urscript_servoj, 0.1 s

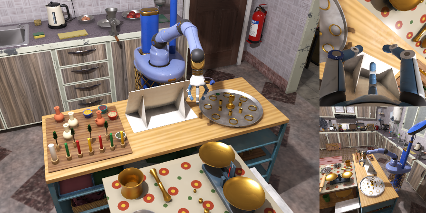R joints -19 50 -39 59 32 67 71, 700 3 209, 21 -2 -98, 7 -100 3, 54, tips 0 -34 146, 31 17 147, -30 17 147. Torso joints 591. Base. Camera 1938 -661 1176, -76 27 -59, 33 94 0
servoj([-0.3353, 0.8792, -0.6821, 1.0346, 0.5544, 1.1749, 1.2337])
rq_move(159)
set_thumb([0.000, -0.034, 0.146])
set_index([0.031, 0.017, 0.147])
set_middle([-0.030, 0.017, 0.147])
set_torso([0.591])
set_base([0.000, 0.000, 0.0000])

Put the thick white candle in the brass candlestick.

rq_move(158)
set_thumb([0.000, -0.035, 0.146])
set_index([0.030, 0.017, 0.146])
set_middle([-0.031, 0.018, 0.146])
set_base([0.000, -0.011, 0.0000])
